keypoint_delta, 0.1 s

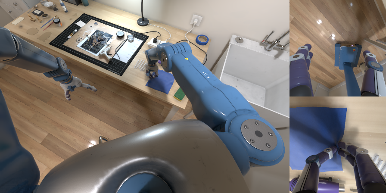R 61 807 544, 5 100 -1, -93 5 36, 2, tips 0 -11 146, 12 9 147, -12 7 147. L -360 634 310, 0 100 0, 95 0 31, 126, tips 0 75 145, 12 -74 147, -12 -74 147. Camera 1584, 1 91 42, 100 -1 0

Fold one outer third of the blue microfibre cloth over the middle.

R500507497496499499505499496t500498500i500495500m500494500 L500501501
